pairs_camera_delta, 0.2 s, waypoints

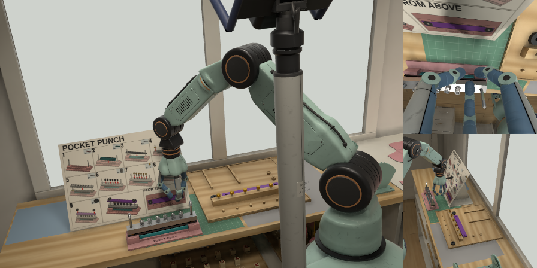R -85 204 1317, 7 92 38, 98 1 -20, 19, tips 0 -17 146, 16 8 146, -16 9 146. Base. Camera 787, -7 -92 -38

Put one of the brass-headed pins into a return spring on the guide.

position x=+40 y=-14 z=+32 rotation rx=+0.3 ry=+1.0 rz=+0.0 thumb thumb_x=+0 thumb_y=+0 thumb_z=+0 index index_x=-1 index_y=+0 index_z=+0 middle middle_x=+0 middle_y=+0 middle_z=+0 | base forward=+0 left=+0 turn_left=+0.0
